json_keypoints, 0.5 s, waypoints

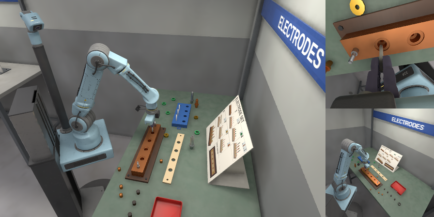R 430 -129 971, 0 1 -100, -58 -81 -1, 5. Base. Camera 129 -1042 1734, 31 77 -56, 92 -38 -1
{"arm": {"points": [429.9, -129.6, 1090.7, 437.5, -118.3, 970.8, 422.9, -138.8, 970.6]}, "base": [0.0, 0.0, 0.000]}

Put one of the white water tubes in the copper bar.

{"arm": {"points": [429.1, -130.2, 1074.4, 435.3, -121.3, 954.4, 423.7, -137.6, 954.3]}, "base": [-0.1, 0.0, 0.000]}
